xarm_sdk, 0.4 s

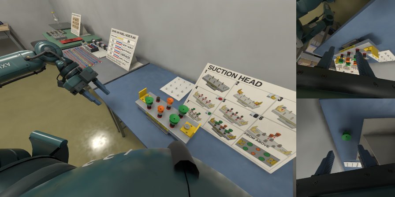R 498 -567 1010, 33 40 -85, -91 38 -17, 60. L 341 283 1044, 0 -61 -80, 100 1 0, 54. Base. Head 15 46. Camera 107 21 1340, 67 18 -72, 26 -97 0
right.set_servo_cartesian([498.2, -567.4, 1010.0, -168.6, 29.3, -107.1])
right.set_gripper_position(466)
left.set_servo_cartesian([341.4, 283.1, 1043.8, -179.8, 37.3, 90.6])
left.set_gripper_position(420)
base.move(0.0, 0.0, 0.0)
head.move(15.0, 46.0)

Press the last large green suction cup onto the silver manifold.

right.set_servo_cartesian([519.7, -536.0, 953.6, -177.3, 36.7, -125.1])
left.set_servo_cartesian([341.5, 283.1, 1043.8, -179.7, 37.4, 90.7])
base.move(0.0, 0.1, 0.0)
